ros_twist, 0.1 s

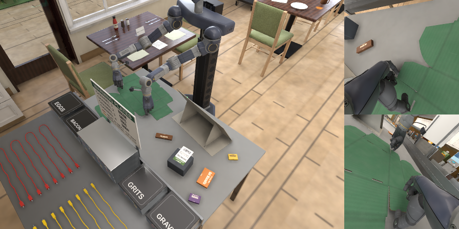R 659 -170 796, 8 24 -97, 33 91 25, 35, tips 14 11 110, 16 79 109, 6 43 74, -10 40 66, -22 39 60. L 630 158 801, -18 -32 -93, -46 -81 37, 36, tips 16 -15 108, 14 -89 111, 6 -44 74, -10 -40 66, -21 -39 60. Base. Camera 1173 1198 2035, -40 -53 -75, -80 60 0

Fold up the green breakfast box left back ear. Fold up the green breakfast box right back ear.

right_twist: {linear: {x: -0.006, y: 0.072, z: 0.065}, angular: {x: 0.00, y: 0.00, z: 0.00}}
right_gripper: {position: 0.021}
right_thumb: {thumb_x: 0.000, thumb_y: 0.000, thumb_z: 0.000}
right_index: {index_x: 0.000, index_y: 0.000, index_z: 0.000}
right_middle: {middle_x: 0.000, middle_y: 0.000, middle_z: 0.000}
right_ring: {ring_x: 0.000, ring_y: 0.000, ring_z: 0.000}
right_little: {little_x: 0.000, little_y: 0.000, little_z: 0.000}
left_twist: {linear: {x: -0.002, y: -0.073, z: 0.062}, angular: {x: 0.00, y: 0.00, z: 0.00}}
left_gripper: {position: 0.023}
left_thumb: {thumb_x: 0.000, thumb_y: 0.000, thumb_z: 0.000}
left_index: {index_x: 0.003, index_y: 0.020, index_z: -0.006}
left_middle: {middle_x: 0.000, middle_y: 0.000, middle_z: 0.000}
left_ring: {ring_x: 0.000, ring_y: 0.000, ring_z: 0.000}
left_little: {little_x: 0.000, little_y: 0.000, little_z: 0.000}
cmd_vel: {linear: {x: 0.000, y: 0.000}, angular: {z: 0.00}}
